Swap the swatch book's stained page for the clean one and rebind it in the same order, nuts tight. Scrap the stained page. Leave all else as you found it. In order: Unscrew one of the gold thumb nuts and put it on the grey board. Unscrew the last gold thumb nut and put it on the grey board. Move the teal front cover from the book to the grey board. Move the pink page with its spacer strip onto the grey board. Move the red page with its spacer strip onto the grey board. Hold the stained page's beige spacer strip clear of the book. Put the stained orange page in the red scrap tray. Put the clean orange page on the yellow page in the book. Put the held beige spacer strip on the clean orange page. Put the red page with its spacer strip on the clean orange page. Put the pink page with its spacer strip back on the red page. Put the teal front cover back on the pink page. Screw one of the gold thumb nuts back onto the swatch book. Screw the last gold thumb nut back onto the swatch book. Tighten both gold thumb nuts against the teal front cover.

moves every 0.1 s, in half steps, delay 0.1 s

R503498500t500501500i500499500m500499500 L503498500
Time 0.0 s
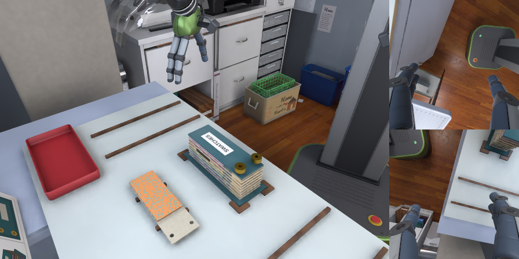C537 R499571421500600500446500416126t500425646i512574647m488574647e557477445 L608571372500600500554500584126t500575645i512426647m488426647e672491398

R506496500500498500500t500509500i500491500m500491500 L503498500500498500500
R509496497500492500500t500512500i500488500m500488500 L506498497500496500500
R516496496500486500500t500511500i500489500m500489500 L510498496500494500500
R520496492500482500500t500510499i500490499m500490499 L511498495500492500500
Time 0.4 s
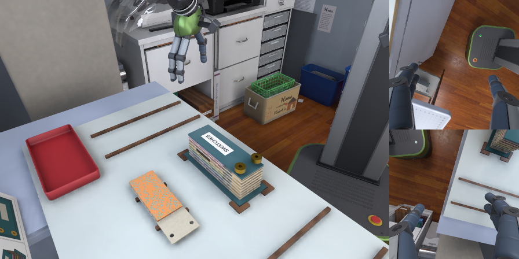C537 R499571421500600500448500414111t500435646i512563647m488563647e558478445 L608571372500600500553500585126t500575645i512426647m488426647e672491398

R524496491500478500500t500511500i500489500m500489500 L513498493500488500500
R527494488500474500500t500511500i500489500m500489500 L514496489499486501500
R530494488500468500500t500505500i500496500m500496500 L519496488499484501500
R534494486499464501500t500519499i500486500m500486500 L520496486500482500500
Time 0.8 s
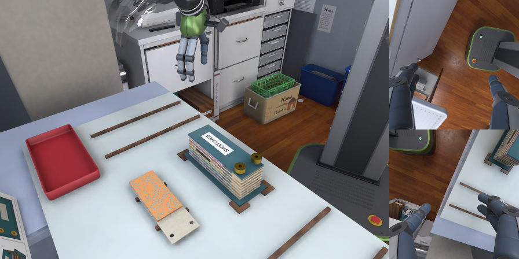C537 R503570419501600500461500408086t500448646i512551647m488551647e563481445 L610570370500600500546500589126t500575645i512426647m488426647e674492398

R538494485499460501500t500504500i500497500m500497500 L520496486500480500500
R541494482501458501500t500519498i500484499m500484499 L521494485500478500500
R541494480501456501500t500493500i500504500m500504500 L521496485500478500500
R541494480500456500500 L521496485500478500500
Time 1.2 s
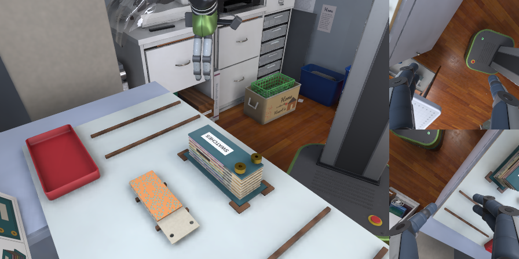C537 R509569416500600500485500401061t500462645i512540647m488540647e572486447 L614570368500600500535500594126t500575645i512426647m488426647e677492398

R541494480500456500500t500489500i500508500m500508500 L521496485500478500500
R541494482500456500500 L521494485500478500500
R543494481500456500500 L521494485500478500500
R541496482500456500500 L524496485500478500500
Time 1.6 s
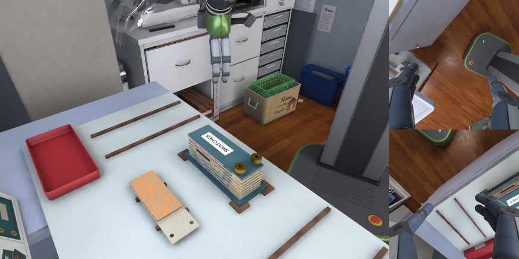C537 R516569412500600500512500401080t500451645i512548647m488548647e580490450 L617569365500600500522500598126t500575645i512426647m488426647e680493398

R540496481500456500500 L523496483499478501500
R540496481500456500500 L521496485499478501500
R540496481499456501500 L521494485500478500500
R541496482499456501500 L521496485500478500500
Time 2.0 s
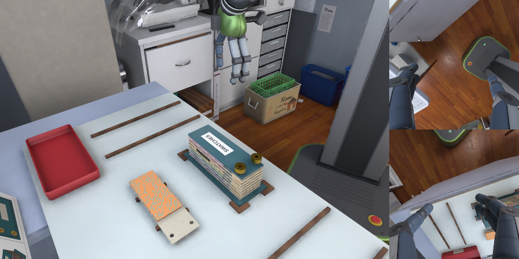C537 R523568409500600501539501408080t500451645i512548647m488548647e588492453 L621568362500600500508500600126t500575645i512426647m488426647e684494399

R541496482500456500500 L521494485500478500500
R540494481500456500500 L521494485500480500500
R540494481500456500500 L521494485500478500500
R541494482499456499500 L521496485500478500500
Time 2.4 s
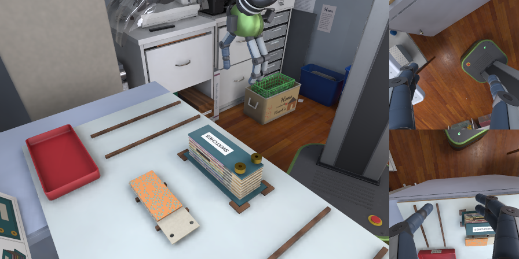C537 R530567405500600501563501422080t500451645i512548647m488548647e594494457 L624568359500600500495500600126t500575645i512426647m488426647e686495400

R541494480499456499500 L520496483500478500500
R541496482500456500500 L520496483500478500500
R540496481499456501500 L520496483499478501500
R540496481499456501500 L521496485500478500500
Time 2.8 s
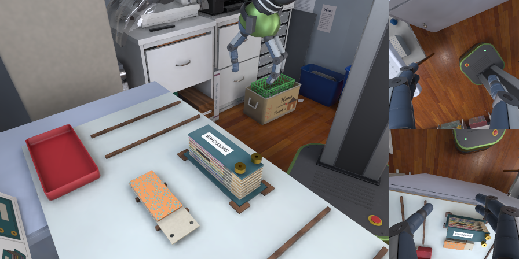C537 R537567402500600501581500442080t500451645i512548647m488548647e599496461 L628567356500600501481499598126t500575645i512426647m488426647e689495401

R540496481499456499500 L523496486500478500500
R540496481500456500500 L521496485500478500500
R541496482500456500500 L521496485500478500500
R540494484500456500500 L520494483500478500500
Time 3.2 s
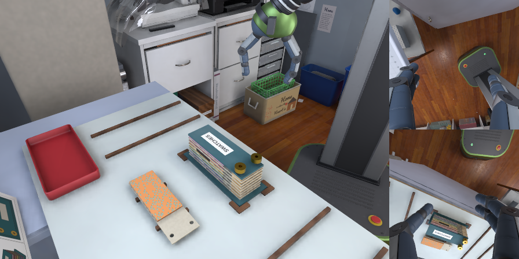C537 R544566398500600501594500466080t500451645i512548647m488548647e603496466 L632567353500600501468499595126t500575645i512426647m488426647e691495402

R539494482499456499500 L521494485499478499500
R539496482499456499500 L520496486497478500500
R540496481497458500500 L520496486499478501500
R541496482499456501500 L520496486500478500500
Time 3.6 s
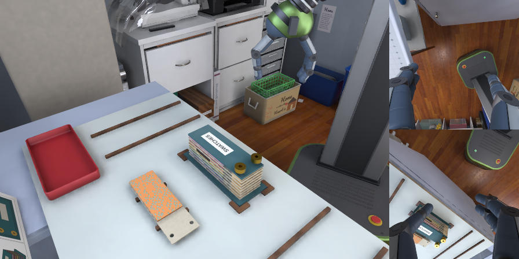C537 R551566395500600501600500493080t500451645i512548647m488548647e606497470 L635566350500600500455500589126t500575645i512426647m488426647e693496403

R540494481499456501500 L521494485500478500500
R540494481499456499500 L521494485500478500500
R539494482499456499500 L521494485500480500500
R539496482499456499500 L520496483500478500500
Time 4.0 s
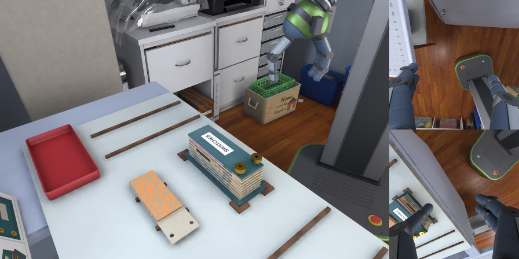C537 R558565391500600500598500520080t500451645i512548647m488548647e607497474 L639565347500600500443499582126t500575645i512426647m488426647e694496405

R539496482500456500500 L519496485500478500500
R540496481500456500500 L520496486500478500500
R540494481500456500500 L520496486499478499500
R539496482499456499500 L521496485499478499500
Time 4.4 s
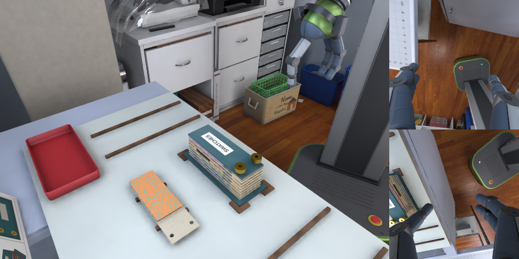C537 R565564388500600501589500546080t500451645i512548647m488548647e608496477 L642564344500600501433499574126t500575645i512426647m488426647e696496405

R539496482499458499500 L521496485499478499500
R537496484499458499500 L520496486499480501500
R536496485499462499500 L519496488499480501500
R531496486500464500500 L517496489500482500500
